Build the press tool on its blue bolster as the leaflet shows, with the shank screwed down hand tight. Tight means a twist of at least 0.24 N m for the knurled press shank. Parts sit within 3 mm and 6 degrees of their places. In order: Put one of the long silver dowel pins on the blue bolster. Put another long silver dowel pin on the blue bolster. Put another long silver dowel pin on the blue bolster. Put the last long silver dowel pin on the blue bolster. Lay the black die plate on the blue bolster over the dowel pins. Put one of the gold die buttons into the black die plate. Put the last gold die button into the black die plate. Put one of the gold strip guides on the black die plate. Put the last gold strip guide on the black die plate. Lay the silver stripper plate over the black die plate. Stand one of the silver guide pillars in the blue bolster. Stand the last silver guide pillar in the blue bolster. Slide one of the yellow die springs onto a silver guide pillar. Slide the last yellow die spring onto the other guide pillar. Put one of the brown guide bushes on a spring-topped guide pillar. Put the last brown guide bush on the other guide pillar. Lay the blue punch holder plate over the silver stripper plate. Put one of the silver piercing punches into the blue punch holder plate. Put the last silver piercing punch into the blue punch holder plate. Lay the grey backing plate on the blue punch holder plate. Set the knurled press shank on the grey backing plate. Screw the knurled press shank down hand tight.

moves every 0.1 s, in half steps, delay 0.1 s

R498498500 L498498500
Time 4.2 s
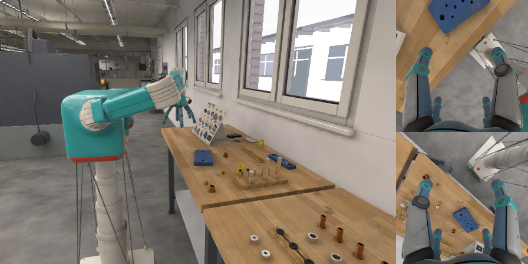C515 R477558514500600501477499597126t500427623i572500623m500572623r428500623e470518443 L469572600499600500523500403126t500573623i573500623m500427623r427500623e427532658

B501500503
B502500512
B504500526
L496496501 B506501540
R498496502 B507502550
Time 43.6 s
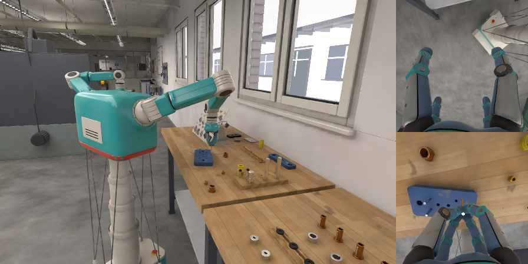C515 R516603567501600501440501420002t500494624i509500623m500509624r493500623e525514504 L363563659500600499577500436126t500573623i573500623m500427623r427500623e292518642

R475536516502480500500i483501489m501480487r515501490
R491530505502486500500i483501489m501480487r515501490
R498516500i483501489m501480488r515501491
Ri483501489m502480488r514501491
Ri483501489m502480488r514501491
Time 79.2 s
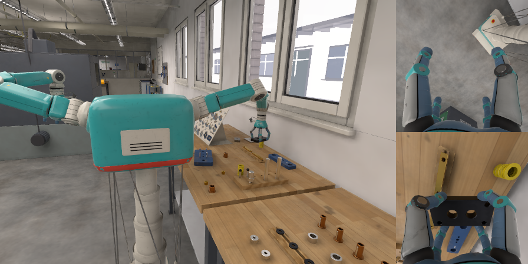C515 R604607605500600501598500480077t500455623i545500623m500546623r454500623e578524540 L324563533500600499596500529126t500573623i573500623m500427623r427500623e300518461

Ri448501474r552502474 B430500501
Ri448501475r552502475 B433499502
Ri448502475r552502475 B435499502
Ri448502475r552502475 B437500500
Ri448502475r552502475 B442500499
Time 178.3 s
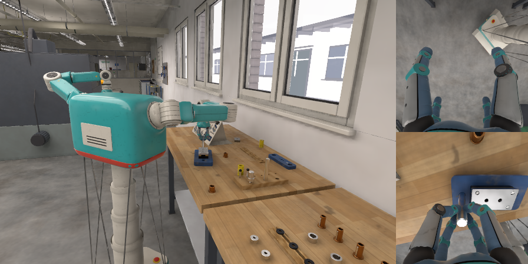C515 R508604600499600500428499430013t500487622i513500623m500514623r486500623e537550533 L351563628500600499588500452126t500573623i573500623m500427623r427500623e286518597

R500498498t500498500i502500500m500502500r498500500
Rt500497500i502500500m500503500r498500500
Rt500497499i503500499m500503499r497500499
hold
Rt500499500i502500500r498500500
hold
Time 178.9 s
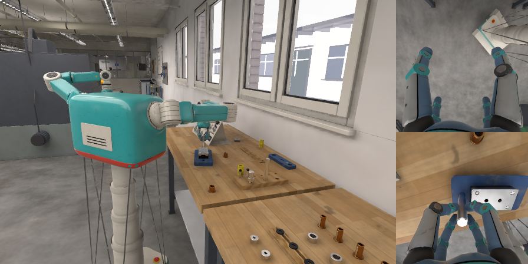C515 R508604600499600500428499430020t500484622i516500622m500517622r483500622e537550532 L351563628500600499588500452126t500573623i573500623m500427623r427500623e286518597

hold
Rt500499500i501500500
R500496500t500498501i502500501m500501501
Rr499500501
Rm500501501
Rt500499500r499500500
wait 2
R498472498
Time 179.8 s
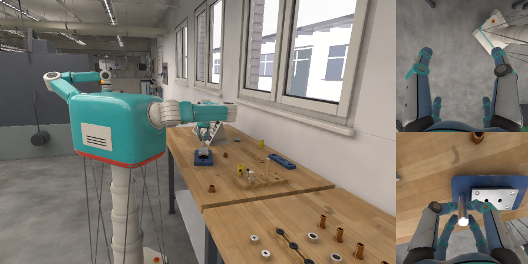C515 R508604600499600500428499430025t500481623i519500623m500519623r481500623e537550533 L351563628500600499588500452126t500573623i573500623m500427623r427500623e286518597

R501446496
R508434479500502500500
R516438454t500497500i503500500m500503500r497500500
R529458428500502500500
R536482407500504500500r498500500
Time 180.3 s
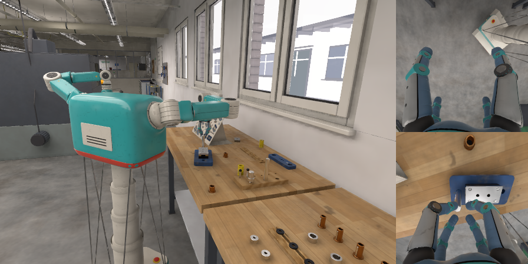C515 R511591593499600500428499431027t500480623i520500623m500520623r480500623e541542524 L351563628500600499588500452126t500573623i573500623m500427623r427500623e286518597

R538494397m500501500
R538496397500504500500
R540496397
R542494398498504502500
R548494399498504502500
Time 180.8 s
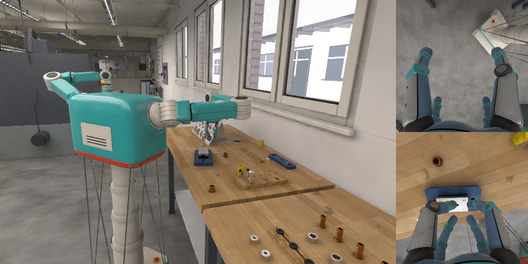C515 R523590563499600500425499434030t500478623i521500623m500522623r478500623e548537494 L351563628500600499588500452126t500573623i573500623m500427623r427500623e286518597

R551494403500504500500
R555496408500504500500
R560494411498504500500
R566494412498504500500
R570496415500504500500
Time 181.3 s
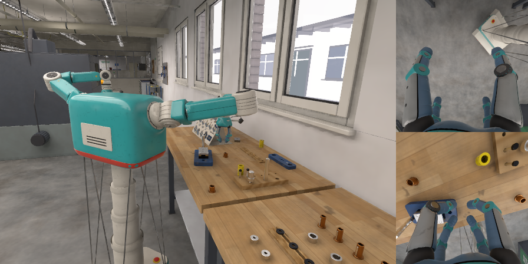C515 R537589540499600500423499436030t500478623i521500623m500522623r478500623e542526466 L351563628500600499588500452126t500573623i573500623m500427623r427500623e286518597

R573496417500504500500
R576494422500504500500
R580494427500504500500
R581496429500504500500
R579496432500504500500
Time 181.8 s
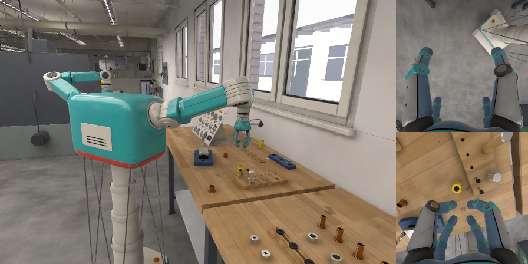C515 R558588519499600500420499439030t500478623i521500623m500522623r478500623e532516453 L351563628500600499588500452126t500573623i573500623m500427623r427500623e286518597

R574494438
R565494444498502498500
R553496454
R538498468500502500500
R526498478
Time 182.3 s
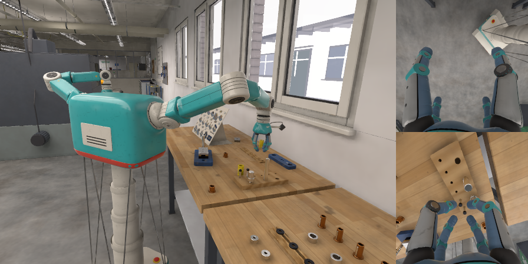C515 R576588504500600500419500441030t500478623i521500623m500522623r478500623e531515451 L351563628500600499588500452126t500573623i573500623m500427623r427500623e286518597

R512498488
hold
hold
hold
hold
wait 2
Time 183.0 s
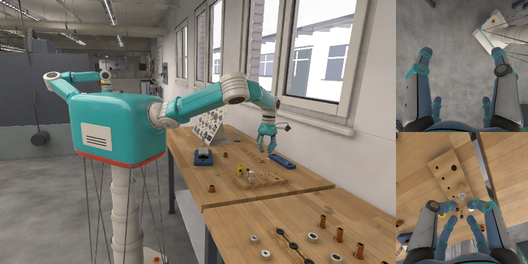C515 R579588502499600500419499442030t500478623i521500623m500522623r478500623e531515451 L351563628500600499588500452126t500573623i573500623m500427623r427500623e286518597

R507508497
R513522496500500498500
R517532497
R515536496
R509536497
R502534498
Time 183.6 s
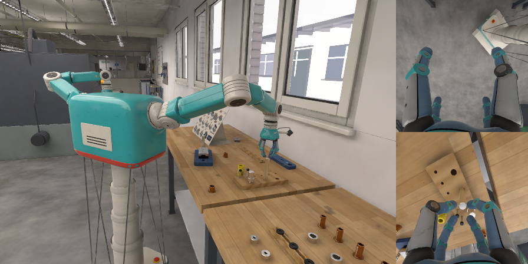C515 R582596501500600500419500442030t500478623i521500623m500522623r478500623e533518454 L351563628500600499588500452126t500573623i573500623m500427623r427500623e286518597

R498530498
R498526498
R500520500
R500514500
R500506500
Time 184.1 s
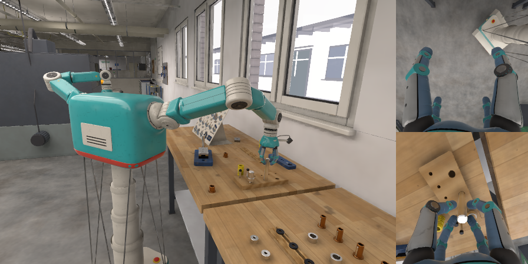C515 R582603502500600500419500442030t500478623i521500623m500522623r478500623e535520455 L351563628500600499588500452126t500573623i573500623m500427623r427500623e286518597

hold
hold
Rt500504500i495500500m500496500r504500500
Rm500495500
Rt500504500i495500500m500495500r505500500
Rt500504500i494500500m500494500r505500500
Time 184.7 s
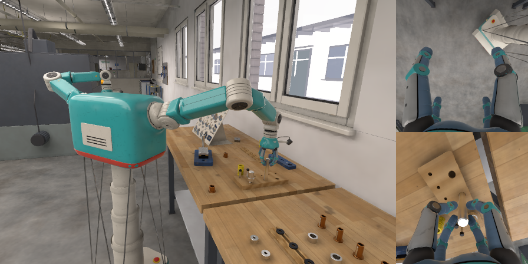C515 R582604502500600500419500442024t500481623i518500623m500518623r481500623e535520455 L351563628500600499588500452126t500573623i573500623m500427623r427500623e286518597

Rt500504500i494500500m500495500r505500500
Rt500504500i494500500m500494500r505500500
Rt500504500m500494499r505500500
Rt500501500i497500499m500498499r502500499
Rt500513492i478500486m500479487r520500487
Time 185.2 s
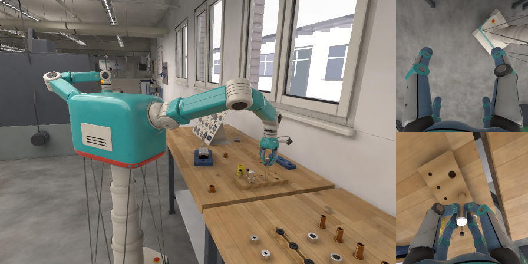C515 R582604502500600500419500442015t500486624i514500625m500514624r485500624e535520455 L351563628500600499588500452126t500573623i573500623m500427623r427500623e286518597

Rt500525482i463500468m500464469r536500470
Rt500532472i457500452m500457453r542500455
Rt500530474i458500454m500458455r541500457
Ri458500455m500459457
Rr541500458
Rt500529475
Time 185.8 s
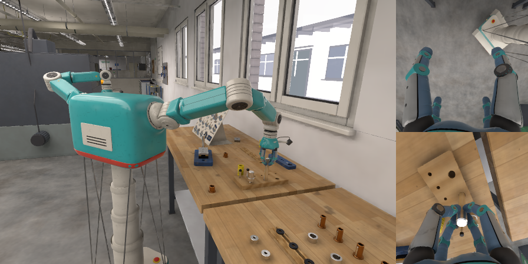C515 R582604502500600500419500442010t500488621i511500623m500512622r487500622e535520455 L351563628500600499588500452126t500573623i573500623m500427623r427500623e286518597

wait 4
R498494500
hold
hold
R500496500
R500482500
R500458500
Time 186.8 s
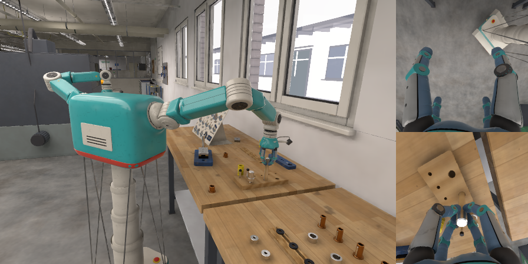C515 R582604502500600500419500442010t500488621i511500623m500512623r487500622e535520455 L351563628500600499588500452126t500573623i573500623m500427623r427500623e286518597

R492434509500498500500
R482418523500492500500
R468426545500490500500
R453458571500488500500
R442488587498488500500
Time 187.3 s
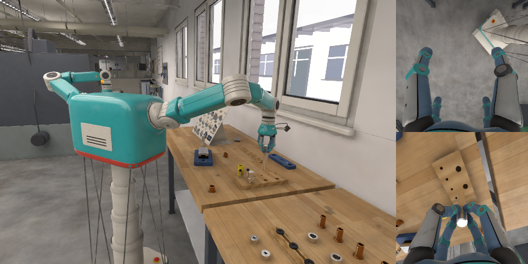C515 R576587511501600500423500436010t500488621i511500623m500512623r487500622e533517454 L351563628500600500588500452126t500573623i573500623m500427623r427500623e286518597

R440502591500488500500
R436508588500488500500
R430510585500488500500e533534546
R427512581500488500500e530532550
R422510576500486500500e527530553
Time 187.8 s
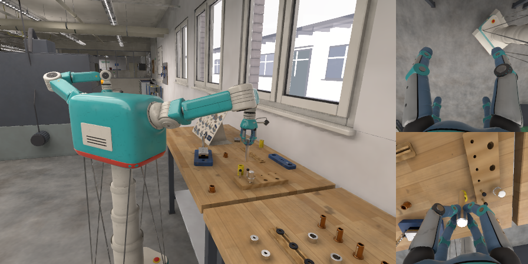C515 R557589535501600499431500428010t500488621i511500623m500512623r487500622e542526465 L351563628500600500588500452126t500573623i573500623m500427623r427500623e286518597

R415512568500486502500e523528553
R410510562502488500500
R405510555500488500500
R400510548500488500500
R403510542500488500500
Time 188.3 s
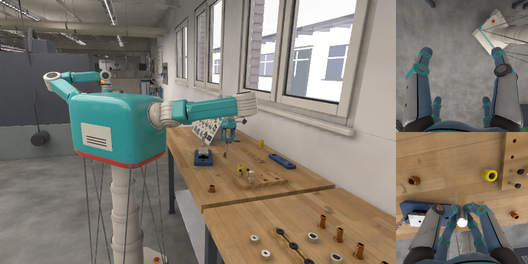C515 R535593550501600499439500421010t500488621i511500623m500512623r487500622e547534481 L351563628500600499588500452126t500573623i573500623m500427623r427500623e286518597

R404510538500488502500
R415508532500490502500
R428506526500492500500
R444504521500494500500
R459502515500494500500
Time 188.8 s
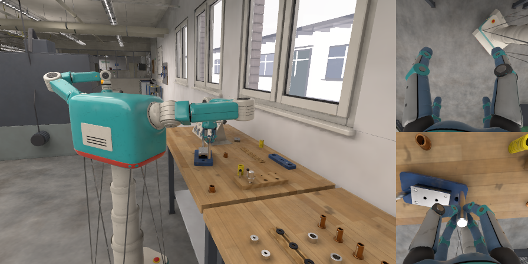C515 R512596559501600499447499415010t500488621i511500623m500512623r487500622e548541498 L351563628500600499588500452126t500573623i573500623m500427623r427500623e286518597

R474500508
hold
hold
hold
hold
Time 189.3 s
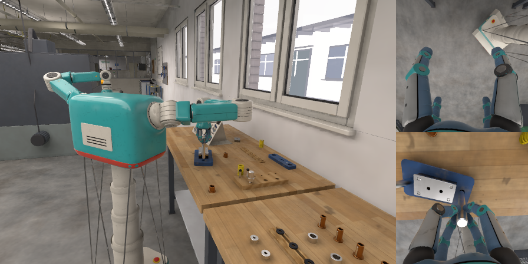C515 R508597561501600499449499414010t500488621i511500623m500512623r487500622e548542501 L351563628500600499588500452126t500573623i573500623m500427623r427500623e286518597

hold
R498498500
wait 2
R500496498
Rt500529476i458501455m500458456r541501458
hold
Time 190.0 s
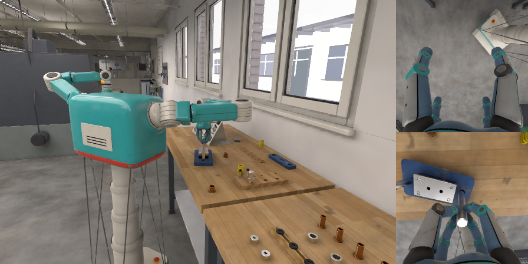C515 R508597561501600499449499414010t500488621i511500623m500512623r487500622e548542501 L351563628500600499588500452126t500573623i573500623m500427623r427500623e286518597

hold
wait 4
R498498498
R499502496
R499504494
R499506496
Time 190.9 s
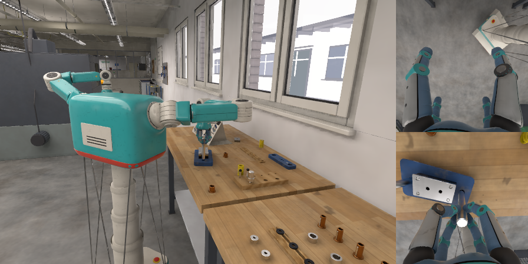C515 R508598560501600499449499414010t500488621i511500623m500512623r487500622e548543501 L351563628500600499588500452126t500573623i573500623m500427623r427500623e286518597

R498508498
R500508500
R500506500
R498506498
R498506498
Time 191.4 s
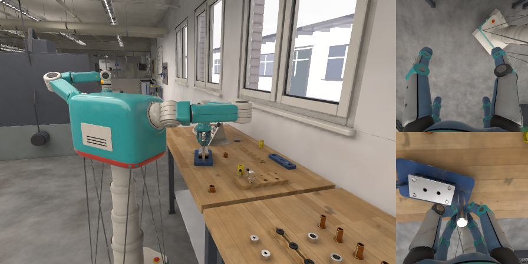C515 R508601560501600499449499414010t500488621i511500623m500512623r487500622e548544501 L351563628500600499588500452126t500573623i573500623m500427623r427500623e286518597

R500506500
R500506500
R500506498
R498506498
R498506500i458501455r541501458
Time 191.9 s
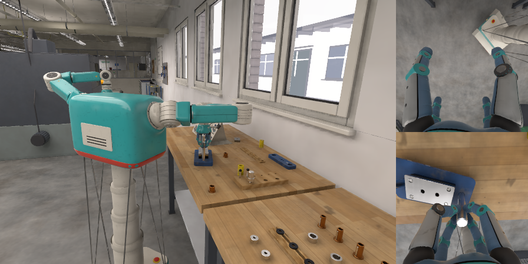C515 R508604560501600499449499414010t500488621i511500623m500512623r487500622e548546501 L351563628500600499588500452126t500573623i573500623m500427623r427500623e286518597

R500504500i458501455r541501458
Ri458501455r541501458
Ri458501455r541501458
Ri458501455r541501458
Ri458501455r541501458
R498498498t500516490i473501482m500473482r526501483
Rt500501500i499500500m500499500r501500500
Rt500499500i501500500m500501500r499500500
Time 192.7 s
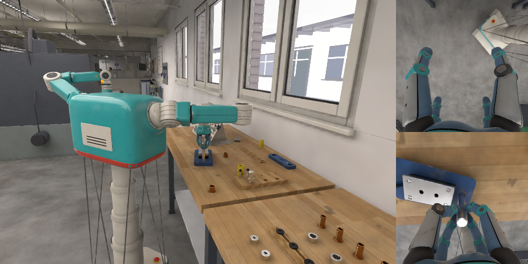C515 R508604560501600499449499414013t500487622i513500624m500514623r486500623e548546501 L351563628500600499588500452126t500573623i573500623m500427623r427500623e286518597

R500500500t500498500i502500500m500502500r498500500
Rt500497499i503500499m500503499r497500499
Ri502500499
hold
Rt500501500
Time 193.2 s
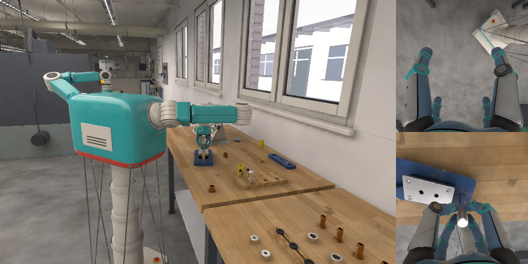C515 R508605561501600499449499414021t500484622i517500623m500518623r482500623e548546501 L351563628500600499588500452126t500573623i573500623m500427623r427500623e286518597

Rt500501500i501500500m500501500
Rt500499501i503500500m500502500r499500501
Rt500497501
Rr498500500
Rt500498501r499500500
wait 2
R500472498
R503446496
R513432484500496500500
